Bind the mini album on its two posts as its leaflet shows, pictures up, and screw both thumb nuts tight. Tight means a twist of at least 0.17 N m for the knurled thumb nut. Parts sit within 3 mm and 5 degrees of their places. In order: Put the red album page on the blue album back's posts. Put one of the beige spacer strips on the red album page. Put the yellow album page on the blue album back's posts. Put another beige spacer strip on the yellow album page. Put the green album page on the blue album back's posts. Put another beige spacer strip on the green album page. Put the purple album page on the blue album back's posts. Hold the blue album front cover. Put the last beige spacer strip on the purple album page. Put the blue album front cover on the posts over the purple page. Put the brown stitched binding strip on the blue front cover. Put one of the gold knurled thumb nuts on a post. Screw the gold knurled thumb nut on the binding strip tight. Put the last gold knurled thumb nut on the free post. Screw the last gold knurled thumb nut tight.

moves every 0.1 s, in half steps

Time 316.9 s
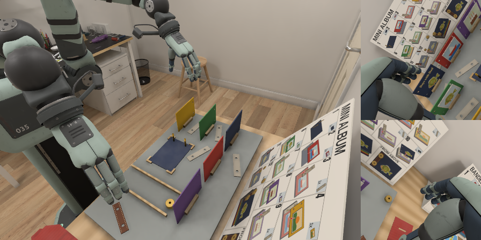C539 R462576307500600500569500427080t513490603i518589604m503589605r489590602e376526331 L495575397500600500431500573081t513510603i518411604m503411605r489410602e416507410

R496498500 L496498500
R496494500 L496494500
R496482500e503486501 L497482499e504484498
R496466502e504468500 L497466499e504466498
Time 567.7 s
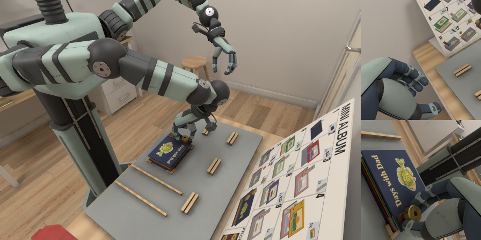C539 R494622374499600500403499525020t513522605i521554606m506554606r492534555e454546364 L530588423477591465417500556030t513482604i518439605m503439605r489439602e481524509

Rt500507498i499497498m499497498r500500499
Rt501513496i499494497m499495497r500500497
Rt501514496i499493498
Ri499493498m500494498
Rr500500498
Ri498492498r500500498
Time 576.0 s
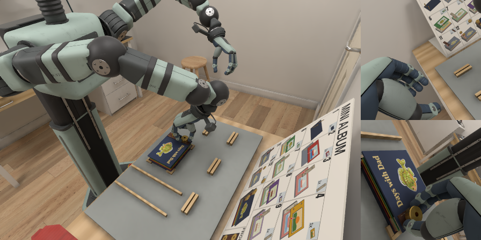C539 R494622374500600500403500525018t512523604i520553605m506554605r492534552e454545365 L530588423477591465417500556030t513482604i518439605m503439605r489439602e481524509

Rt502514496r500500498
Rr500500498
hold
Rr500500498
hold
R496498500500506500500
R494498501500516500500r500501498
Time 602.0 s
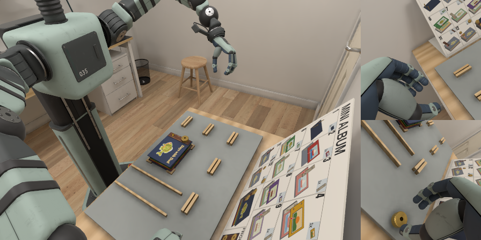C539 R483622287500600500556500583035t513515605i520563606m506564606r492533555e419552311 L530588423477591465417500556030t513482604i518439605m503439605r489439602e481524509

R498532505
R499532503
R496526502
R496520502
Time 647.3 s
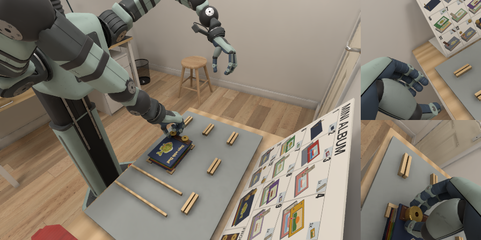C539 R484623381499600500586501552017t510523604i520552605m504553605r491535549e434515342 L530588423477591465417500556030t513482604i518439605m503439605r489439602e481524509

Rt501495500i500508500m500508500r500499502
Rt502492500i500511500m501512500r500499504
Rt502493500i499508500m501508500r500499505
Rt501497500i500503500m501502500r500500504
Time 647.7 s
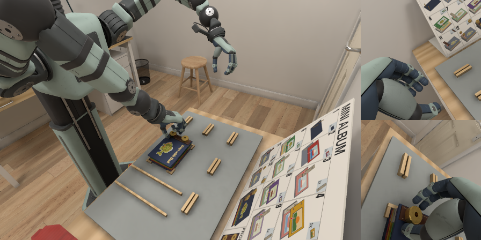C539 R484623381499600500586500552034t512516604i520562605m505564605r492533552e434515342 L530588423477591465417500556030t513482604i518439605m503439605r489439602e481524509

Rr500500503
R496500500500498500500
R496498500500482500500
R496496497500460500500
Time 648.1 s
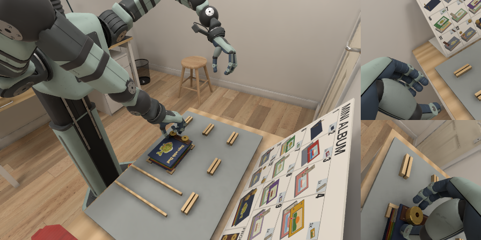C539 R484623381499600500583501556034t512516604i520562605m505562605r492533555e434516342 L530588423477591465417500556030t513482604i518439605m503439605r489439602e481524509

R498496496500430500500
R496498497502410499500
R497498499502418499500
R496500500500442500500
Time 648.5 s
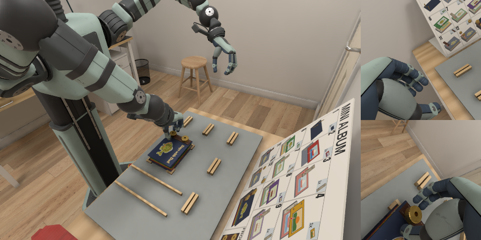C539 R484622381500600500542500591034t512516604i520562605m505562605r492533555e436519340 L530588423477591465417500556030t513482604i518439605m503439605r489439602e481524509

R496498500500470500500
hold
hold
hold
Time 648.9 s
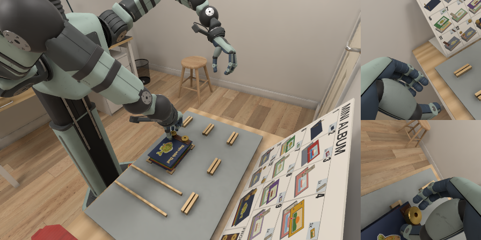C539 R484622381500600500529500596034t512516604i520562605m505562605r492533555e437520341 L530588423477591465417500556030t513482604i518439605m503439605r489439602e481524509

R497500499t500501500i500499500
Rt500504500i500496500m500496500
Rt500508500i500492500m500492500
Rt500510500i500491500m500490500
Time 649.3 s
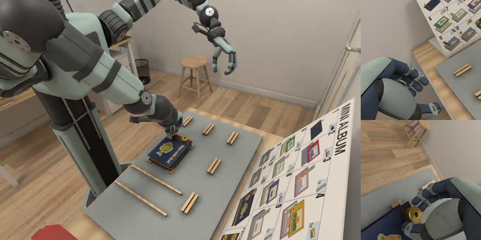C539 R484622381500600500530500596023t512521604i520557605m505557605r492533555e437520341 L530588423477591465417500556030t513482604i518439605m503439605r489439602e481524509

R496500500t501506499i499498499m500498499
R496502500500502500500t502515495i499495498m500495497r500500498
R498502501500512500500t503525490i498491496m499490495
R498502501500524500500t503525490i498489497m499489496r500500497
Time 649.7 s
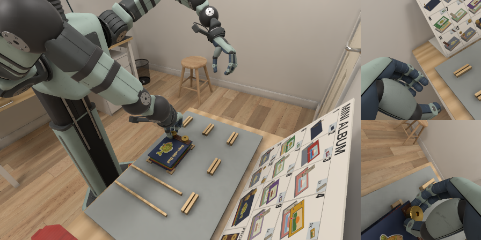C539 R484623381499600500535500594017t513525603i520554604m505555604r492534553e437520341 L530588423477591465417500556030t513482604i518439605m503439605r489439602e481524509

R499502503500546500500t503525490i498489497m499488496e490496485
R501500502500564500500r500500498
R501500502499572498500r500500498
R503502501499570498500r500500498
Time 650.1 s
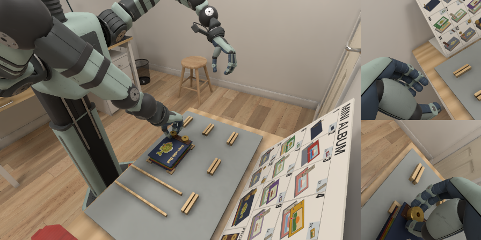C539 R483623381499600500572500570016t509525603i519552604m504555604r492534551e434518339 L530588423477591465417500556030t513482604i518439605m503439605r489439602e481524509

R503502501499556498500
R502502499500538500500t509526490m500488495r500501498
R502502499500520500500
hold
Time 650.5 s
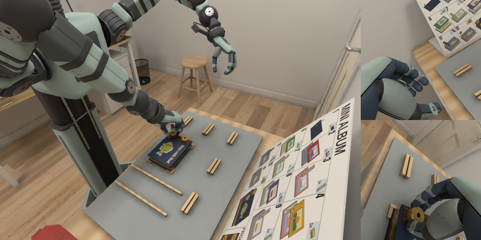C539 R483623382499600500586501552016t507524603i519551604m505555604r492534549e434516341 L530588423477591465417500556030t513482604i518439605m503439605r489439602e481524509

Rt511526489r500501499
hold
Rt509520493i499493498m500491497
Rt503507498i500498499m500497499
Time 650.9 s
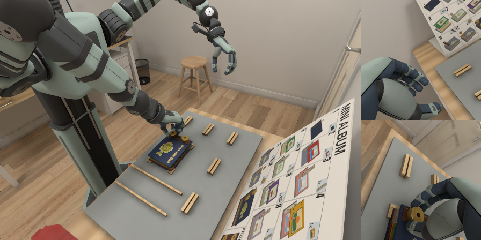C539 R483623382499600500586501552017t508524603i520552604m505555604r491535548e435516342 L530588423477591465417500556030t513482604i518439605m503439605r489439602e481524509

R501500497t499500500i500501500m500501500r500499501
Rt499500500
Rt499499500i500502500m500502500
Rt500499500m500502500
Rt500498499i500503500m500504500
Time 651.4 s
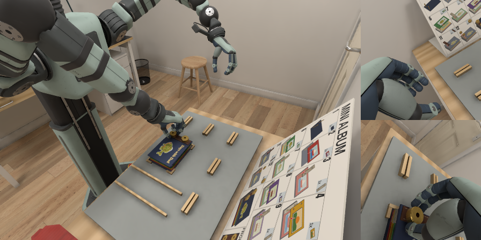C539 R484623381499600500586501551020t508522604i520554604m505556604r492534549e435516342 L530588423477591465417500556030t513482604i518439605m503439605r489439602e481524509

Rt501494500i500507501m500507501r500500502
Rt503493500i500509501r500500504
Rt504496501i500506501m500503501r500499505
R497498499500498500500t503499501
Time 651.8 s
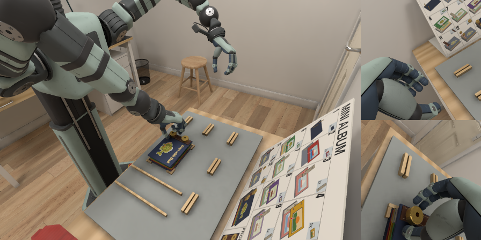C539 R484623381499600500586501551034t510516604i520562605m505563605r492534552e435516342 L530588423477591465417500556030t513482604i518439605m503439605r489439602e481524509

R497496499500484500500r500500503
R499494498502466499500t501501500
R497496499502438499500t501501500
R496498497500420500500
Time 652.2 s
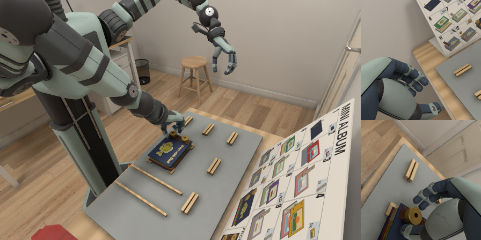C539 R484622381500600500570500571033t512516604i520562605m505563605r492534555e434517339 L530588423477591465417500556030t513482604i518439605m503439605r489439602e481524509

R496498497500430500500
R497498499500450500500
R496498500500474500500
hold
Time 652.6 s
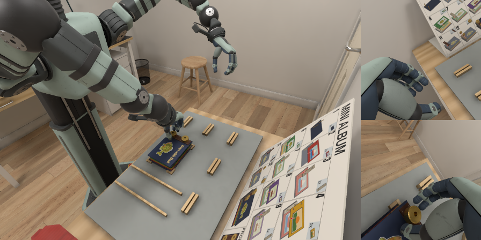C539 R484622381500600500538500592033t512517604i520562605m505563605r492534555e436519340 L530588423477591465417500556030t513482604i518439605m503439605r489439602e481524509

hold
hold
R499500498t500501500i500499500m500499500
R500500500502500499500t500505500i500495500m500495500
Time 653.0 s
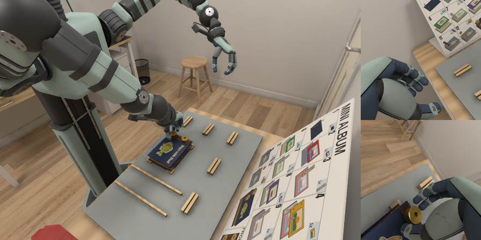C539 R484622381500600500538500593032t512517604i520562605m505562605r492534555e436519340 L530588423477591465417500556030t513482604i518439605m503439605r489439602e481524509

Rt500508500i500492500m500492500
Rt500505500i500495500m500495500
R496500500t501507498i500497499m500498499r500500499
R496502500499504498500t502516495i499495498m500495497r500500498
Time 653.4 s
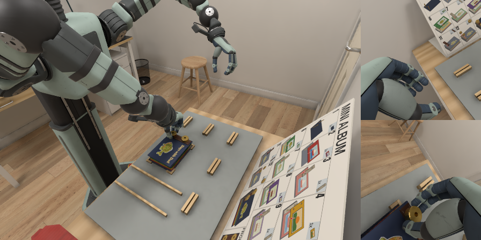C539 R484623381500600500538500592020t512523604i520555605m505556605r492534555e436520340 L530588423477591465417500556030t513482604i518439605m503439605r489439602e481524509

R496502500500516500500t503525490i499490496m500490495
R496500502500534500500t503525490i499490497m500490496r500500498
R499500503500562500500t504526490i498488497m500489496r500500498
R499500503500582500500m499488496r500500498
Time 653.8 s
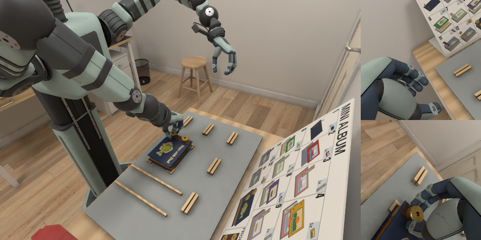C539 R484623381500600500565500576017t507525603i520553604m506555604r492534552e435518339 L530588423477591465417500556030t513482604i518439605m503439605r489439602e481524509

R500500500500572500500t508526490r500500498
R500502500500552500500t511526489i498490496m499487495r500500498
R502502499499528498500
Rt511526489r500500498
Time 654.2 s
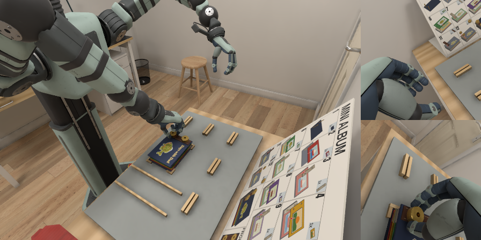C539 R484623381500600500586500551016t507525603i520552604m505555604r492534550e435516342 L530588423477591465417500556030t513482604i518439605m503439605r489439602e481524509

R501500497
hold
Rt510520493i499493498m499491496r500501499
Rt503507498i500498499m500497499r500501500
Rt499500500i499500500m501500500r500500501
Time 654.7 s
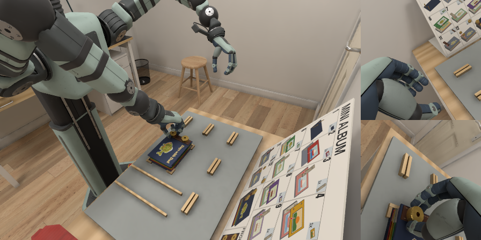C539 R484623381500600500586500551017t508524603i520552604m505555604r492535548e435516342 L530588423477591465417500556030t513482604i518439605m503439605r489439602e481524509

R499500498t499500500i499501500m500501500
Rt500500499m500501500
Rt500500499i500501500m500502500
Rt500498500i500503500m500504500
Rt502494500i500507500m500508500r500500502
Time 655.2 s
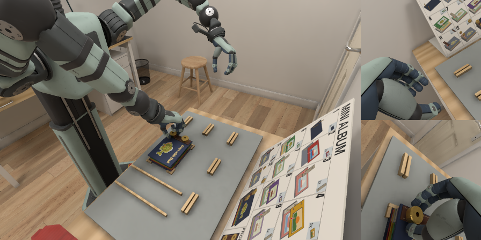C539 R484623381500600500586500551022t507521603i520555604m505557604r492534550e435515342 L530588423477591465417500556030t513482604i518439605m503439605r489439602e481524509

R497498499500490500500t504494501i500509501m500509501r500499504
R497496499500476500500t504496501i500505501m500503501r500499504e496510482
R497494499500452500500t503499501m500499501r500500503
R497496499502426499500r500500502
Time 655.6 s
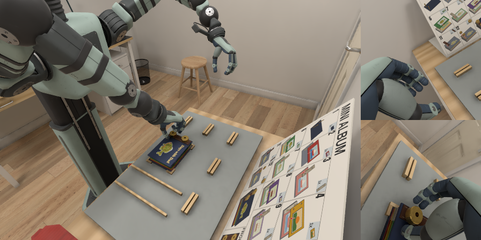C539 R484622381500600500575500566034t511516604i520562605m505563605r492533554e434517339 L530588423477591465417500556030t513482604i518439605m503439605r489439602e481524509

R496498497502422499500t501501500
R496500497500438500500r500500501
R497498499500462500500t501500500
R496498502500484500500
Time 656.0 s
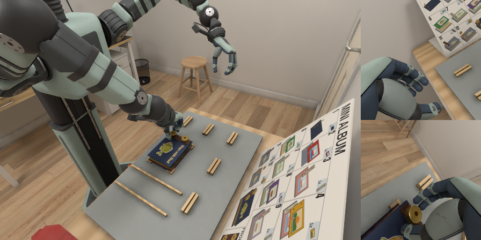C539 R484622381500600500539500592033t512517604i520562605m505562605r492534555e436520339 L530588423477591465417500556030t513482604i518439605m503439605r489439602e481524509

hold
hold
hold
Rt500503500i500497500m500496500
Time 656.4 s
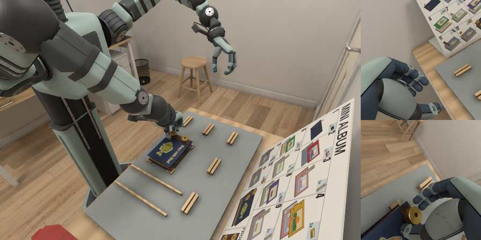C539 R484622381500600500538500593033t512517604i520562605m505562605r492534555e436520339 L530588423477591465417500556030t513482604i518439605m503439605r489439602e481524509

R496500497499500503500t500506500i500493500m500493500
Rt500509500i500493500m500495500
R497498499500500500500t500504500i500495500m500495500
R497500499t500504500i500495500m500499500
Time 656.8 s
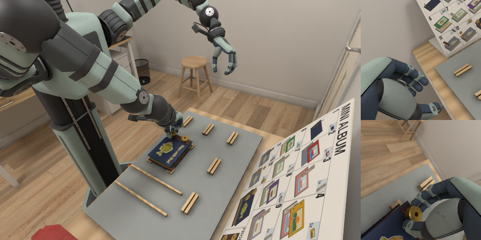C539 R484622381499600500538500593021t512522605i520555606m505556606r492534555e436520340 L530588423477591465417500556030t513482604i518439605m503439605r489439602e481524509

R497502499500504500500t501509498i500496499m500495498r500500499
R497504499500516500500t502520493i499491497m499490496r500500498
R498502501500534500500t503528488i498487495m499486494r500500497
R498502501500562500500
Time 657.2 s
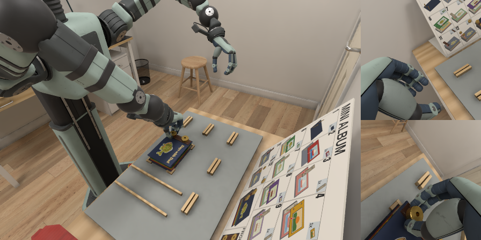C539 R483623381499600500553501585016t510525604i520553605m505555605r492534553e435519339 L530588423477591465417500556030t513482604i518439605m503439605r489439602e481524509

R500500500500582500500t505528488i498487495m500486494r500500498
R500500500499574498500m500485494r500500498
R502500499499552498500t511527489r500500498
R503498496499528498500
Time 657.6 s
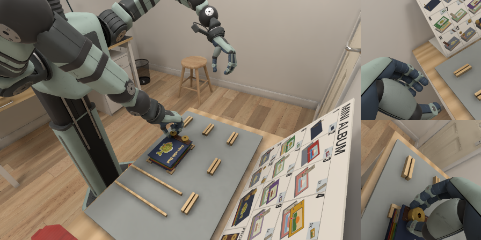C539 R483623382499600500585500553015t508525604i520549604m506556605r492534551e434516341 L530588423477591464417501556030t513482604i518439605m503439605r489439602e481524509

Rt511528488i498492497m499483492r500500498
hold
Rt511527489m498484493r500501498
Rt507521492i498494498m498488495
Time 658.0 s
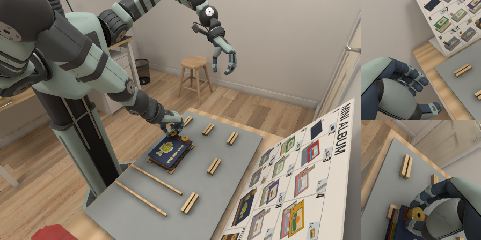C539 R483623382500600500586500552015t511525604i520550604m506556605r492534548e434516341 L530588423477591465417500556030t513482604i518439605m503439605r489439602e481524509

Rt502507498i499498499m499496498r500500501
Rt498500500i500500499m501500500
Rt498500500i500501500m501501500
Rt499500500
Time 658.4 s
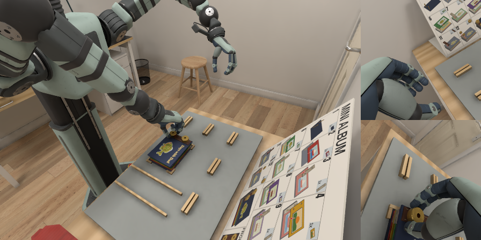C539 R484623382500600500586500551020t509522604i521552604m507557605r492534550e434516341 L530588423477591465417500556030t513482604i518439605m503439605r489439602e481524509

R499498494t499500499i500501500m500501500
R498498496t499498499i500502500m500503500
Rt500494499i500507500m500506500r500500502
Rt502493500i499509500m499505500r500500504
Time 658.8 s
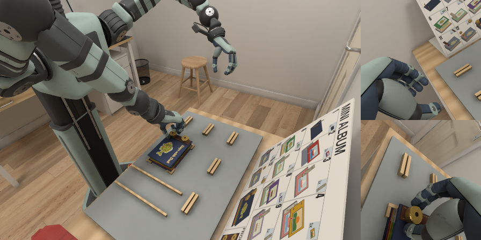C539 R484623381500600500586500551028t509518604i521557604m507561605r492534551e434515341 L530588423477591465417500556030t513482604i518439605m503439605r489439602e481524509

Rt503496501i499508501m498502500r500500504
Rt503499501i500503501r500500503
Rr500500502
Rt501501500
Rr500500501
hold
R497498499500498500500
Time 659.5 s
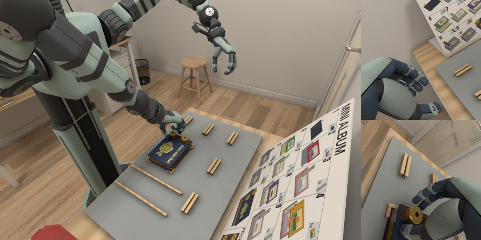C539 R484623381500600500586500551033t512516604i520562605m505562605r492534555e434515341 L530588423477591465417500556030t513482604i518439605m503439605r489439602e481524509

R499498498500484500500
R499498498500464500500
R497498499500438500500
R496498497502420499500
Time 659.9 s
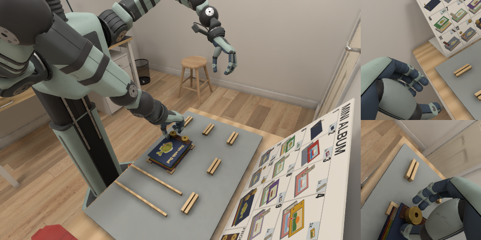C539 R484622381500600499570501571033t512516604i520562605m505562605r492534555e434517340 L530588423477591465417500556030t513482604i518439605m503439605r489439602e481524509

R496498497502426499500
R496498497500446500500
R497498499500474500500
R496500502500492500500
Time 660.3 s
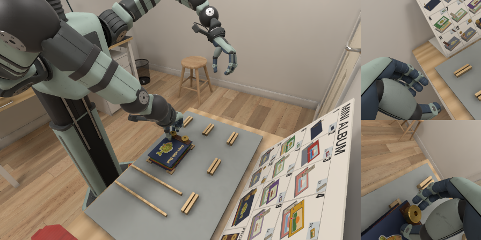C539 R484622381500600500537500593033t512516604i520562605m505562605r492534555e436519340 L530588423477591465417500556030t513482604i518439605m503439605r489439602e481524509

hold
hold
R497498499500500500500t500501500i499498500m500498500
Rt500505500i499494500m500494500
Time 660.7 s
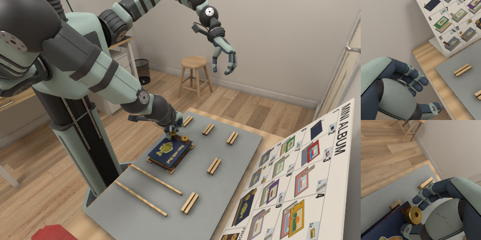C539 R484622381500600500536500593031t512517604i520561605m505561605r492534555e436520340 L530588423477591465417500556030t513482604i518439605m503439605r489439602e481524509

Rt500508500
Rt500509500i500494500m500495500
R496500500t500504500i500494500m500495500
R496502500502502499500t501504499i500497499m500497499
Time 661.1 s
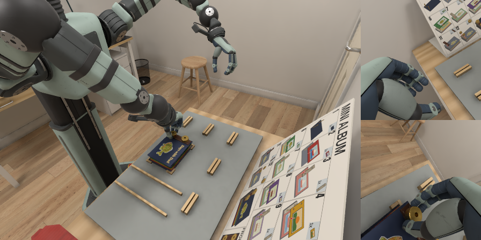C539 R484622381500600500537500593020t512522605i520554606m505555606r492534555e436519340 L530588423477591465417500556030t513482604i518439605m503439605r489439602e481524509

R497504499500516500500t502515495i499493498m500493497r500500498
R497504499500534500500t503526489i498489495m499488494
R498502501500564500500t503527488i498488495m499488494r500500497
R498500501500584500500t504528488i498487495m499486494e489488496
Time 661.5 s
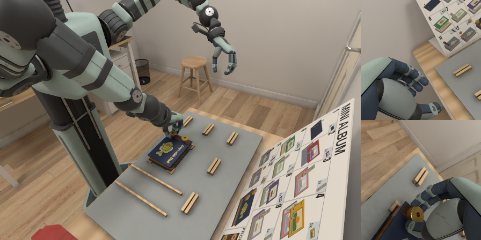C539 R483623381499600500565500576016t508524603i519552604m505555604r492534553e435518339 L530588423477591465417500556030t513482604i518439605m503439605r489439602e481524509

R500500500500576500500r500500498
R502500499500552500500t510527489m500485494r500500498
R503500496499528498500t513527489i499490497r500500498
hold
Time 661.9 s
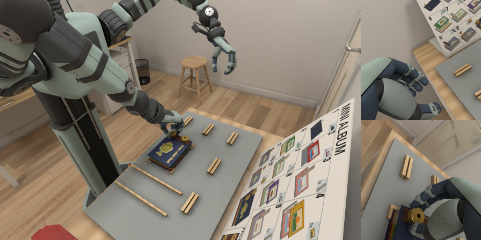C539 R483623382500600500586500552015t504524603i520549604m506555605r492534550e434516341 L530588423477591464417500556030t513482604i518439605m503439605r489439602e481524509

Rt516528489i498492497m499484493r500500498
hold
Rt513521493i498494498m498488495
Rt504508499i500497499m499496499r500500501
R503500496t499500500i501500500m500501500
